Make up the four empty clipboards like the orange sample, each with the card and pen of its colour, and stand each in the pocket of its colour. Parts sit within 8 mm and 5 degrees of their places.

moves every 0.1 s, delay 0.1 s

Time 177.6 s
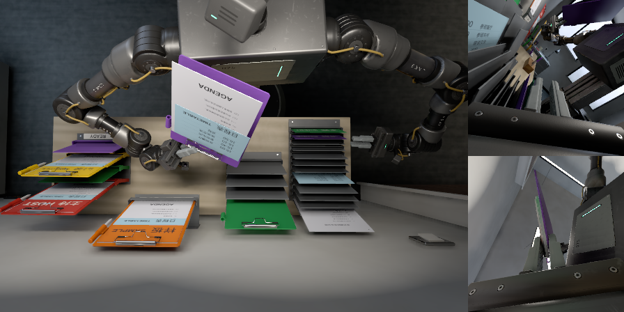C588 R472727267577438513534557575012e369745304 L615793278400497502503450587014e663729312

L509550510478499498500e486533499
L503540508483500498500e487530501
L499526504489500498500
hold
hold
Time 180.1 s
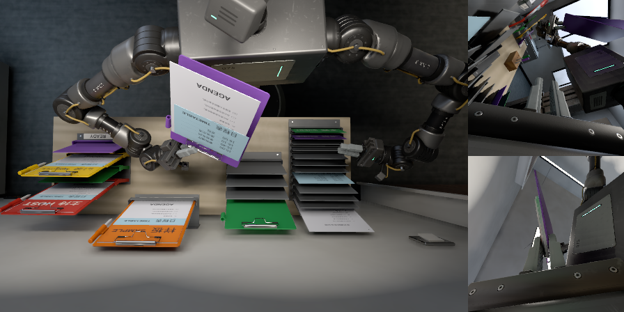C588 R472727267577438513534557575012e369746304 L588763266402499519510412546014e665722312

L454455481527510498500
L454455481526510498500
L454455481526510498500
L454455481527509497500
L455456482527509497500
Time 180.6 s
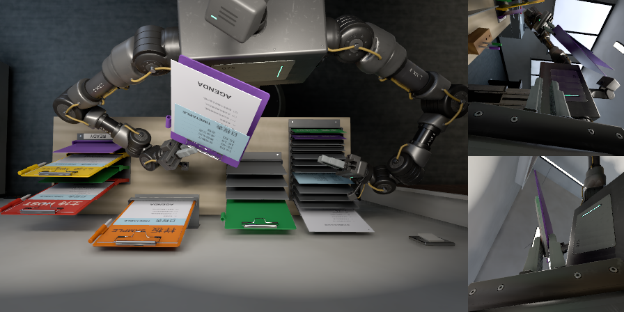C588 R472727267577438513534557575012e369746304 L562738256407490536509400495014e656731296

L455456482527509497500e465527462
L454456482527510497500
L453456482527509496500
L450459485528509494500
L448463488529508491500
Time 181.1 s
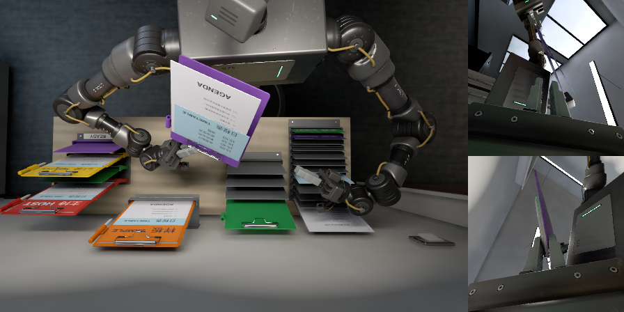C588 R472727267577438513534557575012e369746304 L538716247413478544497413450014e636742277

L446472494529507487500
L447482500527506483500
L451494508524505479500
L457502512520504478500
L467506511515502482500
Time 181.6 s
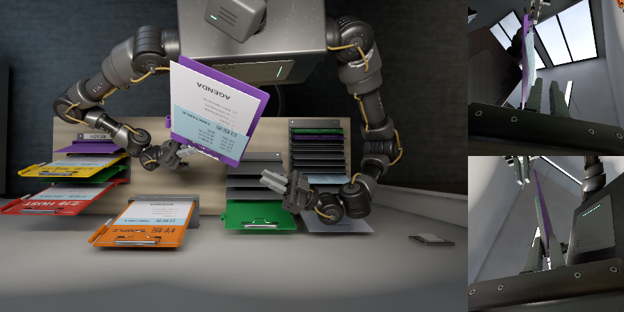C588 R472727267577438513534557575012e369746304 L513708248411485544469448420014e616743263

L477505508510501487500
L488503504505501493500
hold
L501501500500500499500
hold
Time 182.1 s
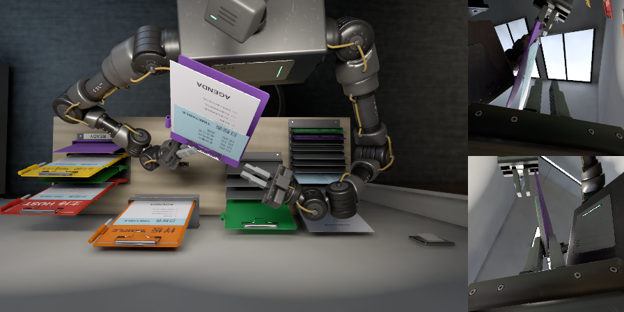C588 R472727267577438513534557575012e369746304 L506709250411492545462460417014e612742260

hold
hold
L500501511498500501500
L500502521496500502500
L499502524495499502500
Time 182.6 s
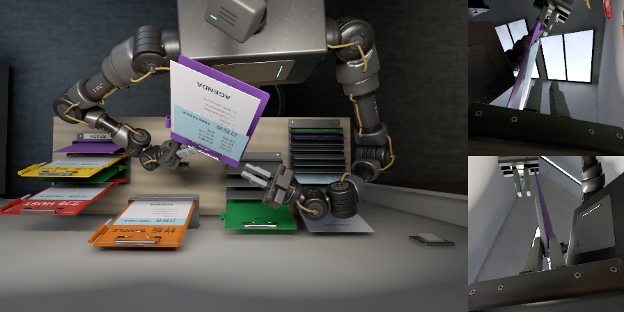C588 R472727267577438513534557575012e369746304 L506710253411493545462459417014e613743262

L498501519496499502500
L496501513
L494501507499501500500
L492500504
L493500503
